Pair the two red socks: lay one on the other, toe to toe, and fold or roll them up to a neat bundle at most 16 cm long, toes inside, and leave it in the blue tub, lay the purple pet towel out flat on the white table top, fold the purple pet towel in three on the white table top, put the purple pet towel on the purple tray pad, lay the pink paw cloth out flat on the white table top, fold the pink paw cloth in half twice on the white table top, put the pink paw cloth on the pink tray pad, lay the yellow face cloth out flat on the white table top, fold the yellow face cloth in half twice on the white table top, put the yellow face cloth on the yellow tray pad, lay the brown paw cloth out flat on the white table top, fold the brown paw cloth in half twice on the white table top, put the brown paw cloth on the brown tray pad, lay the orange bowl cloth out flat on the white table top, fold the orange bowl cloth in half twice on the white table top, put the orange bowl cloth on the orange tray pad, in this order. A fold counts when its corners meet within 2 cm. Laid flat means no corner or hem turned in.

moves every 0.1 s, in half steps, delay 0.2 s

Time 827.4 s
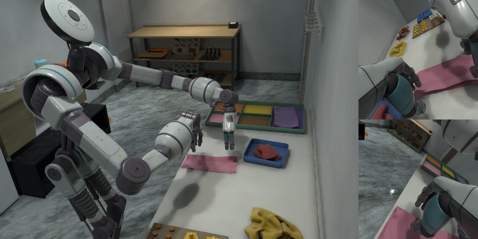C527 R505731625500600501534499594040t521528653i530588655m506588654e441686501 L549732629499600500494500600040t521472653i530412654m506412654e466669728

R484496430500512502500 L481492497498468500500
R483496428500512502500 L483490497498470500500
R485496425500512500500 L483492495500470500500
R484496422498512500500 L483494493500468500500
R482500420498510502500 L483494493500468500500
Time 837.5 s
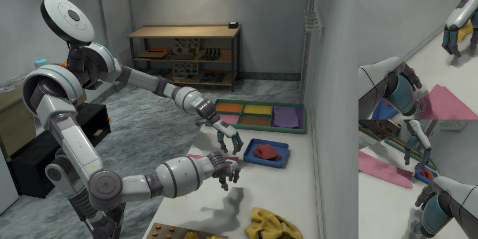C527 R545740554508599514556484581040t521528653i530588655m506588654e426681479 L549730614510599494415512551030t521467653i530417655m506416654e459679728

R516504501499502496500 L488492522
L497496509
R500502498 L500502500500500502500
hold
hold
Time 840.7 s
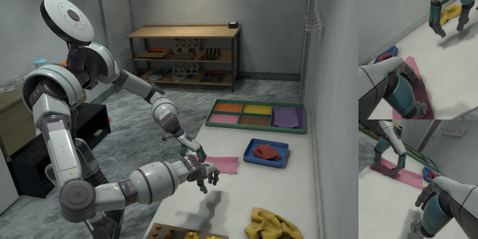C527 R515739551511598514557483580040t521528653i530588655m506588654e402678462 L500748609500600500404500528045t522475653i530410655m506410654e444695729

hold
R500500500
Li500499500
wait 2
L500500500t499500500
Lt500498500i500502500m500502500
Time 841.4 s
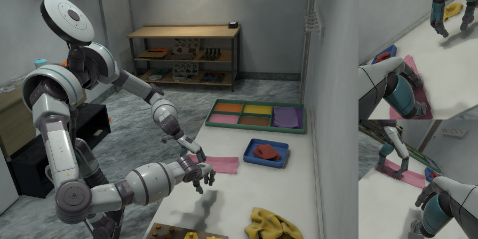C527 R513740551510598514557483580040t521528653i530588655m506588654e400678462 L500749609500600500404500528045t521475653i530409655m506410654e444695729

L498500500t500494499i500504500
L496500501t501486498i500508499m500504499
L496500501t502477495i500514497m500507498
L496500501t502472492i499518495m500510497
L496500501i499514496m500509498
L494500501t500491497i500508498m500506499
Lt500500501i500502500
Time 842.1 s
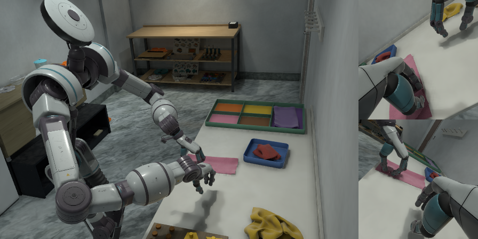C527 R513740551510598514557483580040t521528653i530588655m506588654e400678462 L500749609500600500404500528005t523449648i529427651m506419652e443695729

L496500503t500501502i500502501m500501501
L494500503t499503502i500501501m500501501
L494500501m500501501
L494500501t499503502m500502501
L496502501t499504502i500499501m500501501
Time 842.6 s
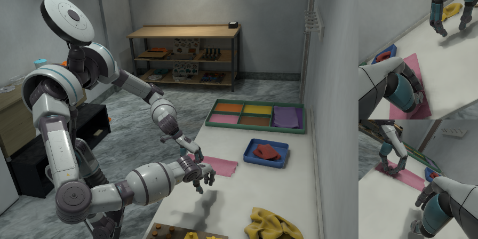C527 R513740551510598514557483580040t521528653i530588655m506588654e400678462 L498749610500600500404500528003t523449649i529428652m506423652e443695730

Lt499505502i500498501m500500501
L498500500t500504502
Lt500504502i500498501
L500500500t500503501
hold
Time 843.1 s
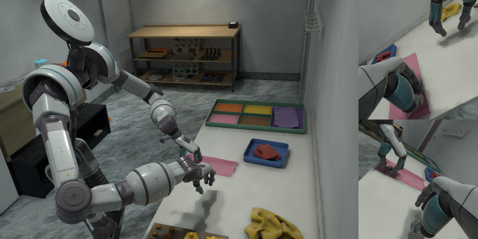C527 R513740551510598514557483580040t521528653i530588655m506588654e400678462 L498749610500600500404500528009t522454652i530427653m506424654e442695730

hold
Lt500501500
hold
L500502500
L498502500t500501501i500499501m500500501
L492502503t500504501i500497501m500498501
L490500504t500505500i500496500m500497500
L492502503t500509500i500493500m500494500
L494502501t500503500i500498500m500499500
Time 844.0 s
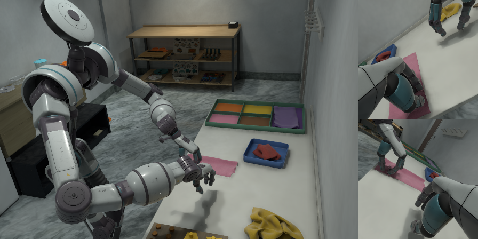C527 R513740551510598514557483580040t521528653i530588655m506588654e400678462 L497749610500600500404500528017t521460653i530423655m506423655e442695730

L496500501t500505500i500496500m500497500
L496500501t500504500i500496500m500498500
L494500501t500509500i500492500m500494500
L494500501t500505500i500496500m500498500
L496500503t500507500i501494500m500496500
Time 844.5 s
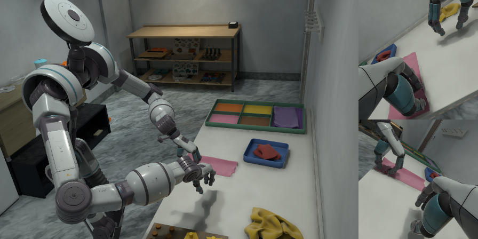C527 R513740551510598514557483580040t521528653i530588655m506588654e400678462 L495749610500600500404500528028t521466653i530418654m506418654e441695731

L498500502i501494500m500496500
Lt500502500
Li500498500
Li499502500m500499500
hold
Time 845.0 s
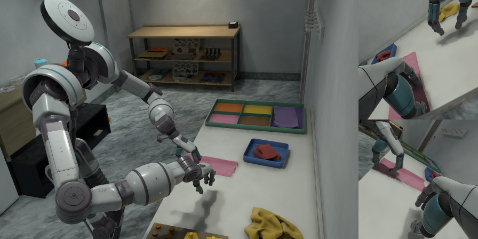C527 R513740551510598514557483580040t521528653i530588655m506588654e400678462 L494749611500600500404500528042t521473653i530410654m506412654e441695731

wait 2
L500498500t500501500i500499500m500499500
L500488498
L500478500t500502500i500498500m500498500
L498472500499500496500e505488507
L494474503496502490500t500502500m500498500
L490480510493502483500i500499500
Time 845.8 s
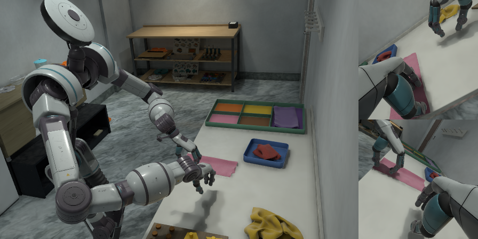C527 R513740551510598514557483580040t521528653i530588655m506588654e400678462 L495746611501600500404501528044t521474653i530410654m506410655e441694732

L483488519492502475500i500499500m500498500
L478490524491504469500m500499500
L475494529491504469500t501502500i500499500m500499500
L473498531491504469500i500499500
L475500529489504470500e444484548
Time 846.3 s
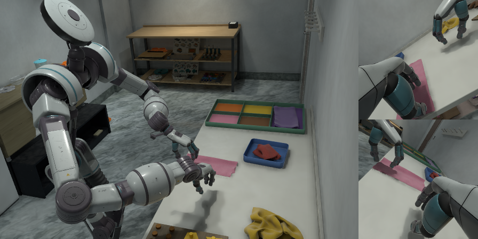C527 R513740551510598514557483580040t521528653i530588655m506588654e400678462 L492742614520598493407522530047t521476653i530408654m506408655e431692742

L478504526488504468500
L484510523490502467500
L485522519491500469500
L487530517489500470500
L488540514489500470500e452518504
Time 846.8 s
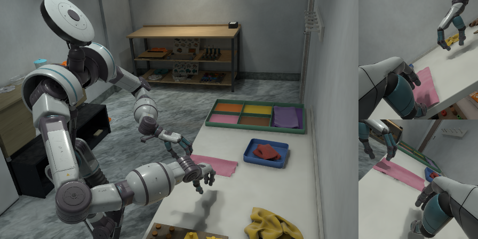C527 R513740551510598514557483580040t521528653i530588655m506588654e400678462 L487742621546587484418549529050t522477653i530407654m506407655e417690751

L490546512489500470500
L493546505492500477500
L496544503495500485500
L502536500
L502530500
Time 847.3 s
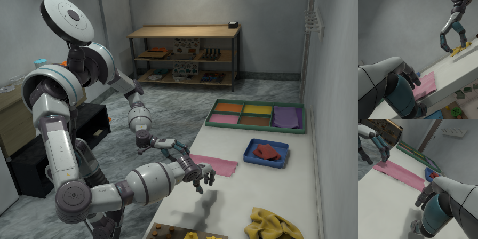C527 R513740551510598514557483580040t521528653i530588655m506588654e400678462 L486751624565572477432569524050t522477653i530407654m506407655e407696750

L504516499
hold
hold
hold
L496500501
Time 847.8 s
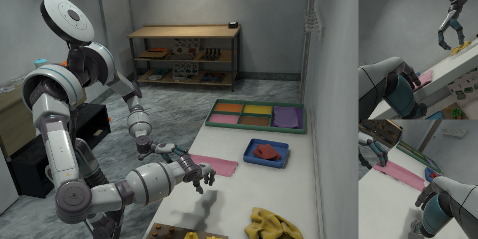C527 R513740551510598514557483580040t521528653i530588655m506588654e400678462 L486756623567571477433571523050t522477653i530407654m506407655e406698748

L494500503
L490500504
L487500504
L485500505e499492506
L485500507
L487500506
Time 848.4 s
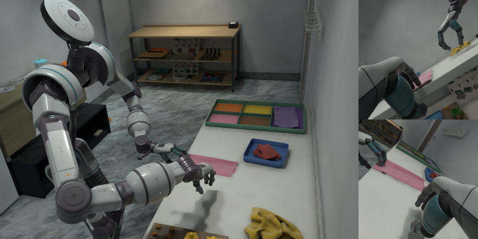C527 R513740551510598514557483580040t521528653i530588655m506588654e400678462 L484756624567571477433570523050t522477653i530407654m506407655e405697749

L485502505
L488500502
L490502502
hold
hold
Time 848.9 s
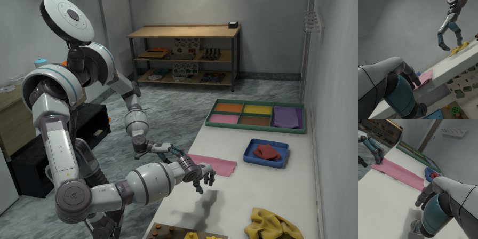C527 R513740551510598514557483580040t521528653i530588655m506588654e400678462 L480756625567571477433571523050t522477653i530407654m506407655e404696750

hold
hold
R500500502
R500498512500498502500t500499500i500501500m500501500 L500498500
R501494528498496502500 L500496500
R500490545496494503500t500498500i500502500m500502500 L502494500
